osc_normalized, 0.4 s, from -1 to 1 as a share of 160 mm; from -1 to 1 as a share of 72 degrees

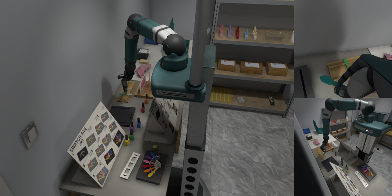R 453 -311 130, -9 28 -95, 57 -77 -28, 0, tips 16 37 123, 16 56 125, 7 45 63. Base. Camera -74 1110 1193, 20 -77 -60, -97 -23 -3

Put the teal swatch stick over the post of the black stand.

[-0.206, 0.676, 0.056, -0.006, 0.052, 0.232, 1.00, 0.000, 0.000, 0.000, 0.000, 0.000, 0.000, 0.000, 0.000, 0.000, 0.000, 0.000, 0.000]
